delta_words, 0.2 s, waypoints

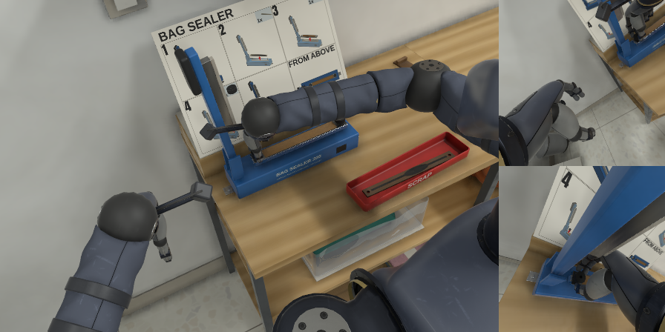R -75 720 684, 0 100 0, -15 0 99, 22, tips 11 28 124, 24 66 125, 6 65 124, -9 41 58, -22 40 52. L -237 627 411, 0 100 0, 41 0 -91, 70, tips 15 -5 124, 24 -89 125, 7 -89 125, -10 -40 66, -21 -39 60. Base. Camera 810, -9 74 66, 99 12 0

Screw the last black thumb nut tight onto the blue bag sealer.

R right 1 down 1 away 2 ccw 19 open 5t502499500i500503500m500503500r500500500l500501500 L right 1 up 1 away 1 open 1t500500500i500501500m500501500r500500500l500500499 B500500500
